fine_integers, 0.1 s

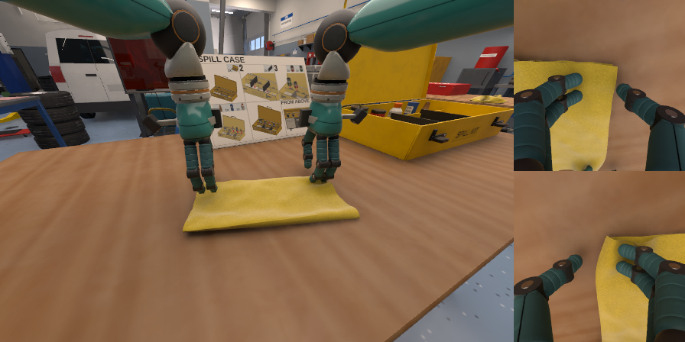R 517 -187 875, 3 -1 -100, -100 0 -3, 41, tips 0 -29 146, 12 30 146, -12 28 147. L 503 44 879, -3 -4 -100, 100 -1 -3, 40, tips 0 29 146, 12 -28 147, -12 -28 147. Base. Head -8 30. Camera 198 -13 1066, 86 -12 -50, -14 -99 0
51714,-18685,87456,-22142,22166,-437,4104,0,-2911,14551,1151,2999,14645,-1152,2807,14670,50345,4448,87865,22255,22074,-696,4015,0,2926,14569,1151,-2779,14661,-1151,-2820,14663,0,0,0,-1384,5253

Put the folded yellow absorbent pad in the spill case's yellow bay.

53092,-18748,88161,-21679,21718,-1041,4030,0,-2916,14546,1151,2813,14645,-1152,2839,14662,51540,4593,87766,21966,21762,-6,4081,0,2908,14546,1152,-2800,14653,-1152,-2857,14659,3,9,0,-1363,5230
